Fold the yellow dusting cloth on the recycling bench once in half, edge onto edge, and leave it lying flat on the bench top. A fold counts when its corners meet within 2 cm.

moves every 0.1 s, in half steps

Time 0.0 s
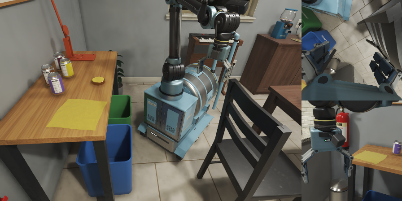C535 R580596445500600501578500437120

R502498502
R482498500500498500500
R450494493500494500500
R421488489500492500500
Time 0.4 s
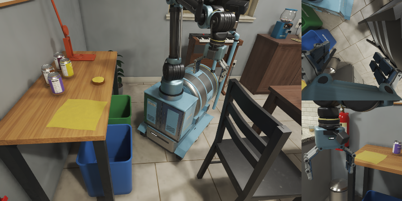C535 R574596444501600501580500439120

R403482487500490502497
R393478488500488502500
R389474485500488502497
R387474485500488502500
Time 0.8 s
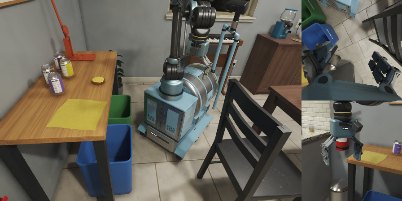C535 R552592441501600501584500446114

R387478485497488504497
R387484485497488504500
R387490485499488504496
R385496485500488502500
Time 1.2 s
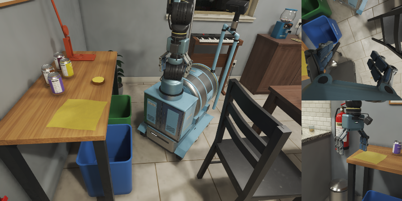C535 R531589438501600500588499453108

R385498485500488502497
R385498485499488504500
R387498483499488504496
R387498485499488504500
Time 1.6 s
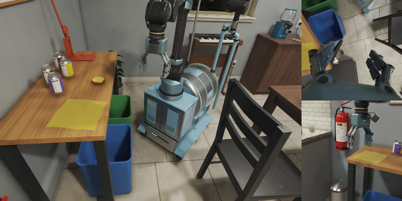C535 R505589435501600500592499462102

R385498485499488504495
R385498485499488504500
R385500483500488502497
R385502483500488502500
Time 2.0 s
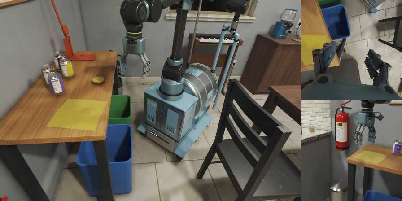C535 R485589432501600500595499469094

R385508485500488502496
R387512485499488504500
R385516485499488504497
R387520483502488502500
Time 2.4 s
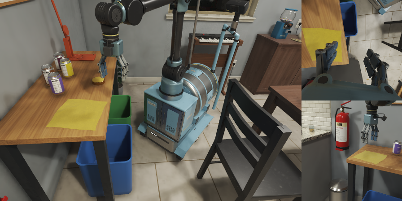C535 R458592429501600500598499478088

R387526483502488502497
R389528483500488502500
R391530485500488502500
R391534485500488502500
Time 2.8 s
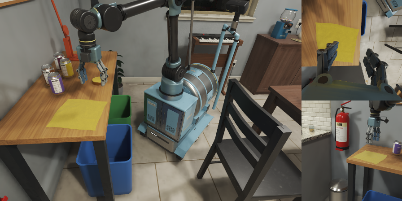C535 R436599425501600500599499487085

R393538486500488502496
R393538486500490502500
R395540484500490502500
R395542484500492502500
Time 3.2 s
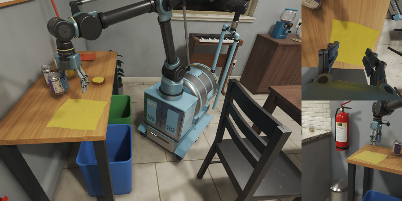C535 R416606423501600500600499493081

R395542486
R407538488
R427530490
R456518494
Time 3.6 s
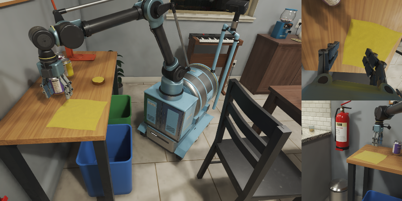C535 R397614420501600500600499495081

R480506497
hold
hold
hold
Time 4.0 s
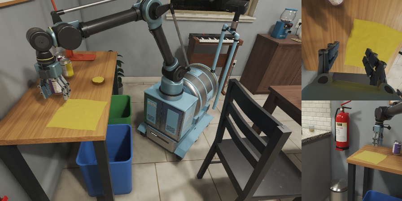C535 R394615420500600500600500495081

hold
R502496502
R504494503
hold
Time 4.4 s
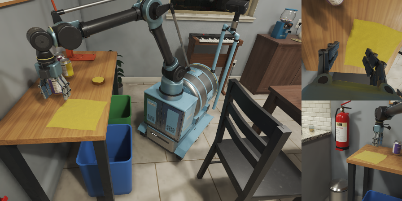C535 R395615420500600500600500495081

hold
hold
R496506481500500500484
R493516461500500500460
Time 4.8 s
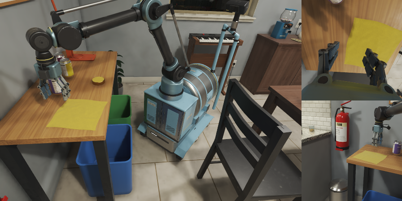C535 R394616417500600500600500495078

R490530440500500500460
R490536436498500502460
R490550438498500502479
R491554450
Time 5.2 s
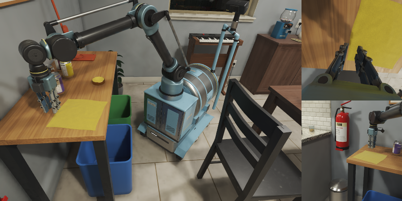C535 R392623406500600500600500495029

R494548469
R500536488
R500530500
R500528502
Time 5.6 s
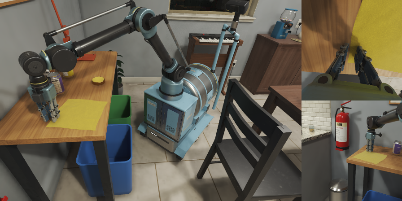C535 R391633402500600500600500495026

R500516502
R500508502
hold
hold
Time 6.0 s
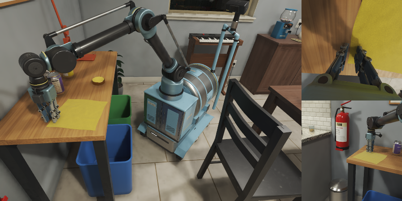C535 R391634402500600500600500495026

R502506500500500502494
R504504501500500502488
R504504501
R504504503500500502495
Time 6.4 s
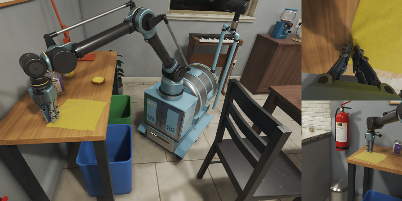C535 R392634402500600500600500495014

R506504503
R506504503500500502495
hold
R504504501
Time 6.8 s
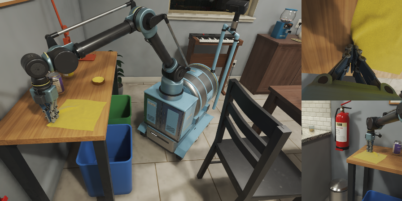C535 R393634402500600500600500495003

R504502501
R504498501500500502500
R508486503500500514490
R513474506502500529500
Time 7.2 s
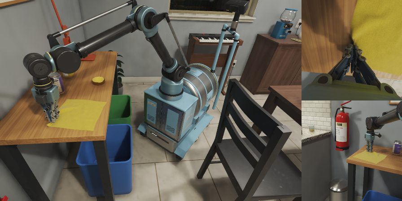C535 R394633402494600500600506495003

R519466507505500537500
R521468507507500539500
R525470509507500539500
R531474512505498539500
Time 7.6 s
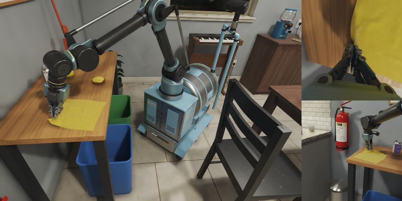C535 R397628403471595505595530495003

R534478515505498537500
R538482517505498537500
R542488518505500537500
R546492518505498539500
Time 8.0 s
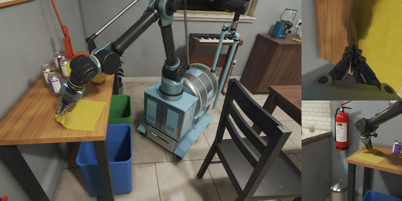C535 R406625407444582508582557498003

R546496518505498539500
R546496516503498535500
R548496517501500520500
R550492515501500508500
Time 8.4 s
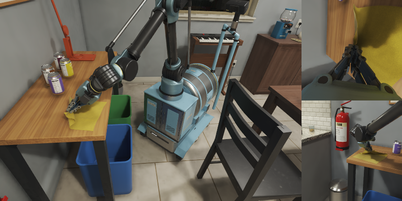C535 R414625409428569509570572501003

R555492513
R561492508
R566492503
R568494493
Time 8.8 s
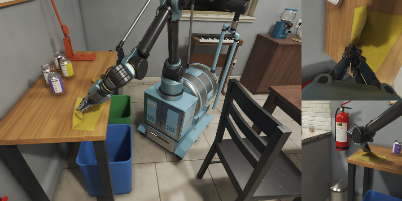C535 R428624411428569509569572501003

R567504479498500500500
R565514466496500499500
R560524460494500499500
R552528459492500499500
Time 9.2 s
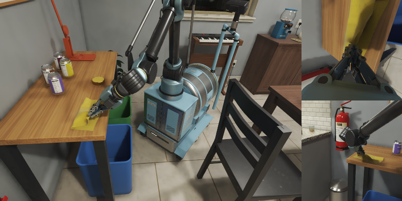C535 R440628403428569507569573499003

R543526461492500499500
R533520468494500499500
R521512481496500499500
R514506488
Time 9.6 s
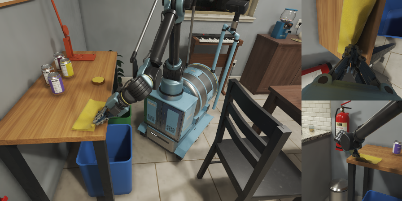C535 R446632398428569505569572496003

R506502497498500500500
hold
R500496502
hold
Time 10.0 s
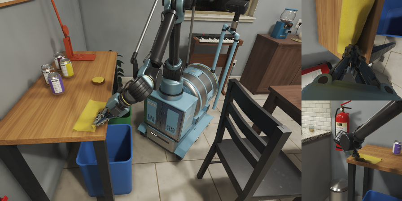C535 R447632397428569504569572496003

hold
hold
R498490502500500500511
R496484501500500500515
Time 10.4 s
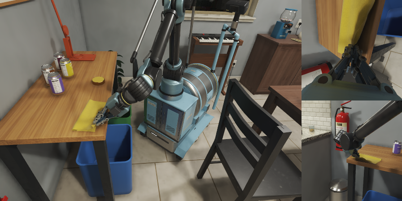C535 R446631397428569504569572496009

hold
R500494502
hold
R504496501
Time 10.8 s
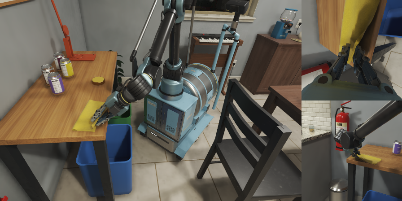C535 R446630397428569504569572496018

R522488499
R542478502500500498513
R547458510500500486500
R536446519498500471530
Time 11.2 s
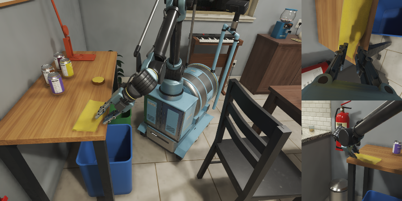C535 R453625398432574504573568496034

R518442533497500463500
R503448541497500461529
R495450550499500462500
R493448550499500462519
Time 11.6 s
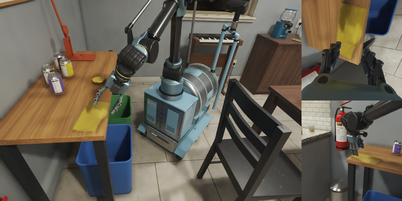C535 R454616405452588503587548495071

R494446542498500467500
R496448532499500478500
R500466518499500490500
hold
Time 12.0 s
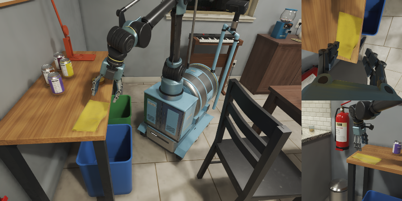C535 R454606411468595501595532494080

R500498500500500500500
hold
hold
hold
